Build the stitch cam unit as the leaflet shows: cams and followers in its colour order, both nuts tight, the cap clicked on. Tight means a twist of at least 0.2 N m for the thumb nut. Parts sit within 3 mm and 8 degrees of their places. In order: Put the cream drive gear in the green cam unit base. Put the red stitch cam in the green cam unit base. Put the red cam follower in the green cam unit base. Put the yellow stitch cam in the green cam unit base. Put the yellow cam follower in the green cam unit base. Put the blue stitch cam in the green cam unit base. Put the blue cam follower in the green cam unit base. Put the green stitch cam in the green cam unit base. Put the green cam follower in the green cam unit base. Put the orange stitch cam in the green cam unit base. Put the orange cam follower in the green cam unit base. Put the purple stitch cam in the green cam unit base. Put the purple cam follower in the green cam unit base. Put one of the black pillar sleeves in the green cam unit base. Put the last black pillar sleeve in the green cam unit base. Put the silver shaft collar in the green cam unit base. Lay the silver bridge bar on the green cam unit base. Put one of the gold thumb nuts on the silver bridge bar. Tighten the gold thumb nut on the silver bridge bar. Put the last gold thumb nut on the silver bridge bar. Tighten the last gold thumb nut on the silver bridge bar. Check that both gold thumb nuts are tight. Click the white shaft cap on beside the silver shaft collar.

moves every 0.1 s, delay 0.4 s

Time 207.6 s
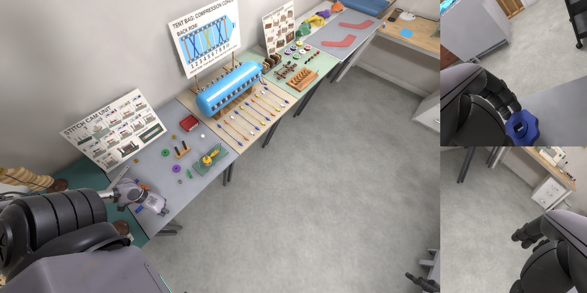C562 R630645213500600501570500571096t515488623i526605624m505606625r484606622l460602603e574612124 L427717278499600500411499545042t515485624i523427626m505428625r488459557l473462553e365607260 E545562

L523480533500506500500
L525482536500506500500
L525482537500505500500
L523482535500505500500
L522482534500505499500
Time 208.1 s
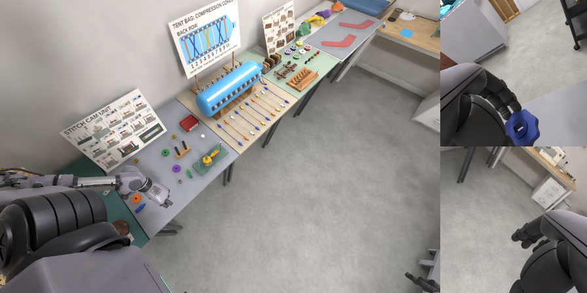C562 R630645213500600501570500571096t515488623i526605624m505606625r484606622l460602603e574612124 L433708288499600500414499550042t515485624i523427626m505428625r488458556l472461551e365601273 E545562

L522486528500505499500
L522488524500506500500
L522489521500506500500
L521489521500506500500t502487498r500499499l500499499
L520489520500506500500
